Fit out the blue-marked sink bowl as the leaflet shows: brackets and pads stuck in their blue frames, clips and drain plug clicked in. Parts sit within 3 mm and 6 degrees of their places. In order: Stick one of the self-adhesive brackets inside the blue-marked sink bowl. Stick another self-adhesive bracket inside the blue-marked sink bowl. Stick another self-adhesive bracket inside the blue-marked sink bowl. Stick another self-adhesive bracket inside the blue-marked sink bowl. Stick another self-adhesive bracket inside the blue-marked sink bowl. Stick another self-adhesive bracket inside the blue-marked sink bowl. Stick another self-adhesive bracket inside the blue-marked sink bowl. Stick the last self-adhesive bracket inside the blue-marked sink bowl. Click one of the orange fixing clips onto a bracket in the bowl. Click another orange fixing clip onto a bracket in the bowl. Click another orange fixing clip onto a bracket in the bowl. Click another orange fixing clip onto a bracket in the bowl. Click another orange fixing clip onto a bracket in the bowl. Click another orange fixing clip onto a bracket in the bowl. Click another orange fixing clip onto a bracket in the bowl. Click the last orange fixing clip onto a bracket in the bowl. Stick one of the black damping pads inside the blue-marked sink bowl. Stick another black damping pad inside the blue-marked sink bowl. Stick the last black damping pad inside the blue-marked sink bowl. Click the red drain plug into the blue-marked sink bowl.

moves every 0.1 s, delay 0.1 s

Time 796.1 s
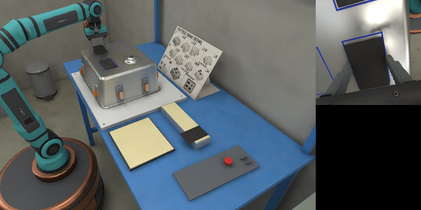C539 R413651566500600500413500450069

R500500498
hold
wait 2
R500501499500500500506
R501503499
R501505499
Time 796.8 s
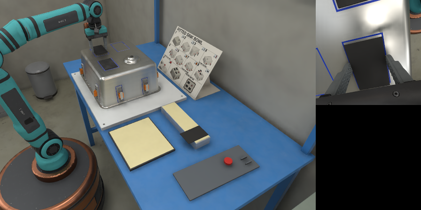C539 R414652566500600500413500450069

R500505500
R499504500
hold
hold
hold
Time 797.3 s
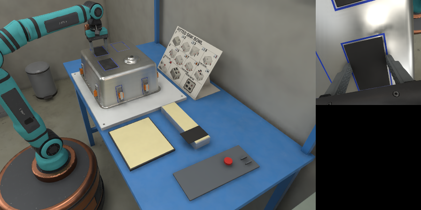C539 R414654566500600500413500450069

R499499499500500500514
R499499499500500500510
hold
hold
R500498499
R500495499
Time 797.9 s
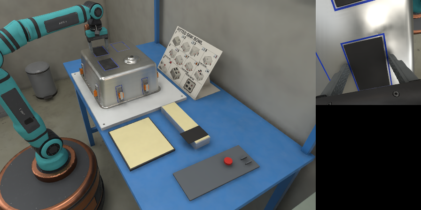C539 R414654566500600500413500450079

R499493500
R499491501
R498493503500500500496
R498495504
R497499504
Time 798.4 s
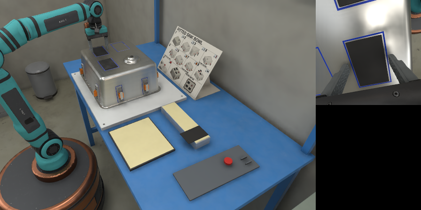C539 R414652567500600500413500450075

R498500502500500500496
R498502500
R499503499500500500496
R499505499
R500505499500500500496
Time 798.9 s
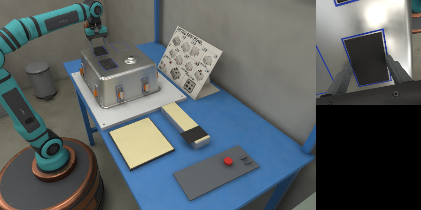C539 R413653568500600500413500450067

R500504499
R500503500500500500496
hold
R500503500500500500496
hold
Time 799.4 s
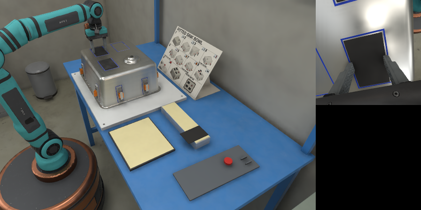C539 R413653568500600500413500450057

R500503499500500500496
hold
R499503499500500500496
R499502499
R499498500500500500496
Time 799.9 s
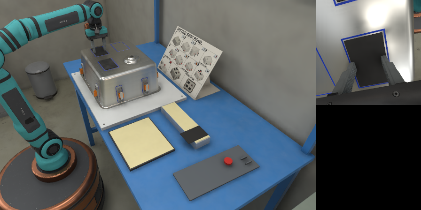C539 R413653568500600500413500450049

R500492500
R500484499500500500496
R500477498
R499477498
R499481499
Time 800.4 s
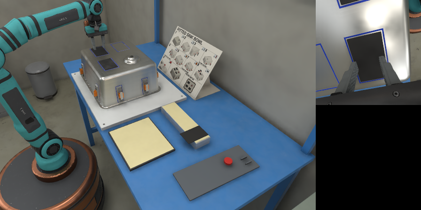C539 R414646568500600500413500450044

R499489499
R499494499
hold
hold
hold
R500492498500500500540
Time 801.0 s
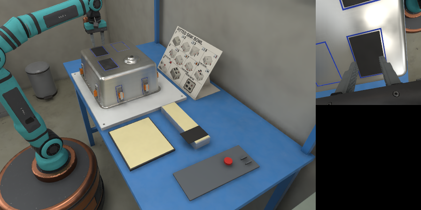C539 R413644568500600500413500450044

R503484495500501500540
R512477486500504500531
R523478475500508500500
R535487463500512500500
R541497456500515500500
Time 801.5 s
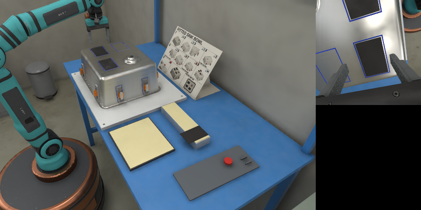C539 R420637560500600500410500457085

R545505453499516499500
R546509453499517499500
R546510453499517499500
R546511453499517499500
R547511452499516499500
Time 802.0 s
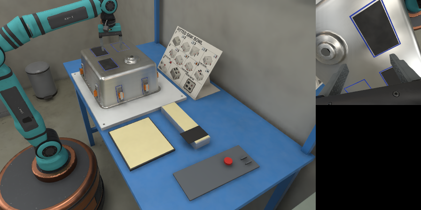C539 R441641540499600500402499482085

R548511452499516499500
R547511452499516500500
R545511452499517500500
R543511451499517499500
R544511451499517499500
